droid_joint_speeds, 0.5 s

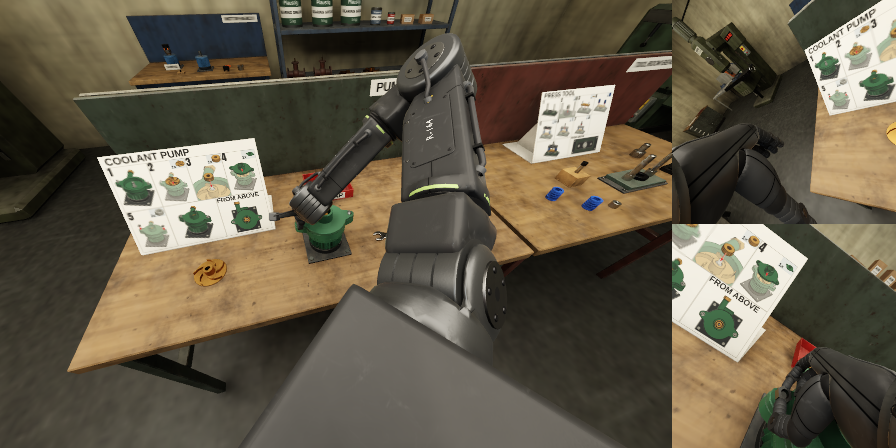R joints -39 119 4 131 32 -60 135, 437 -372 120, 15 5 -99, 70 -71 7, 5, tips 15 26 90, 15 50 91, 6 36 57, -8 33 51, -18 33 46. L joints 104 37 -90 105 68 -81 69, 559 103 305, 0 0 -100, -100 0 0, 81, tips 13 10 103, 18 -89 104, 3 -90 105, -11 -90 102, -24 -88 86. Torso joints 750. Base. Head -56 48. Camera 99 -66 599, 38 -56 -74, -83 -57 0

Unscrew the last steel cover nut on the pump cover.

[0.35, 0.02, -0.53, -0.44, -0.79, 1.73, -1.03, 1.00, 0.000, 0.000, 0.000, 0.000, 0.000, 0.000, -0.001, 0.002, -0.007, -0.002, 0.002, -0.003, -0.001, 0.002, -0.003, 0.00, 0.00, 0.00, -0.01, 0.00, 0.01, -0.01, 0.00, 0.000, 0.000, 0.000, 0.000, 0.000, 0.000, 0.000, 0.000, 0.000, 0.000, 0.000, 0.000, 0.000, 0.000, 0.000, 0.000, 0.000, 0.000, 0.000, 0.00, 0.00]
